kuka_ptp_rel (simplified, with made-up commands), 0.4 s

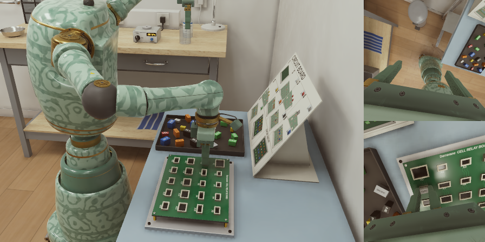R joints 88 64 -87 94 -126 100 4, 498 -389 51, 0 0 -100, -9 -100 0, 20. L joints 135 46 -98 107 163 -124 105, 427 211 317, 0 0 -100, 0 -100 0, 110. Torso joints 296. Base. Camera 460 -1265 654, -3 88 -48, 100 4 0

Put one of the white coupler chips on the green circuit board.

R: PTP_REL {A1 0.17, A2 0.08, A3 0.03, A4 0.08, A5 -0.01, A6 0.25, A7 -0.13}
R: GRIP(0.0)
L: PTP_REL {A1 -0.06, A2 0.00, A3 0.01, A4 0.04, A5 -0.07, A6 0.05, A7 0.00}
